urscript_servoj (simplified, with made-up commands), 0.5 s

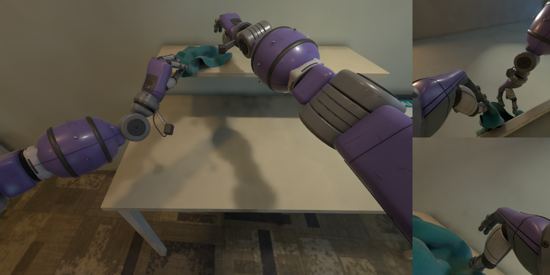R joints 109 7 -62 32 41 -13 22, 858 -50 1099, 70 21 -68, 65 19 73, 60, tips 15 10 124, 23 84 125, 6 85 125, -10 40 66. L joints 85 43 -74 95 -80 -39 141, 666 73 1080, 88 -44 -17, -15 8 -99, 0, tips 14 -42 124, 25 -49 125, 6 -48 125, -10 -43 55. Torso joints 412. Base. Head 0 46. Camera 173 0 1294, 70 0 -72, 0 -100 0
right: servoj([1.8943, 0.1277, -1.0850, 0.5662, 0.7154, -0.2271, 0.3772])
right: rq_move(96)
right: set_thumb([0.015, 0.010, 0.124])
right: set_index([0.023, 0.084, 0.125])
right: set_middle([0.006, 0.085, 0.125])
right: set_ring([-0.010, 0.040, 0.066])
left: servoj([1.4759, 0.7443, -1.2872, 1.6629, -1.4010, -0.6856, 2.4609])
left: rq_move(255)
left: set_thumb([0.014, -0.042, 0.124])
left: set_index([0.025, -0.049, 0.125])
left: set_middle([0.006, -0.048, 0.125])
left: set_ring([-0.010, -0.043, 0.055])
set_torso([0.412])
set_base([0.000, 0.000, 0.0000])
set_head([0.0014, 0.7986])

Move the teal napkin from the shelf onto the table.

right: servoj([1.8688, 0.1222, -1.0724, 0.5568, 0.6870, -0.2047, 0.3850])
right: rq_move(95)
right: set_thumb([0.015, 0.009, 0.124])
right: set_index([0.023, 0.085, 0.125])
left: set_thumb([0.017, -0.055, 0.120])
left: set_index([0.022, -0.043, 0.123])
left: set_middle([0.005, -0.042, 0.122])
left: set_ring([-0.010, -0.042, 0.056])
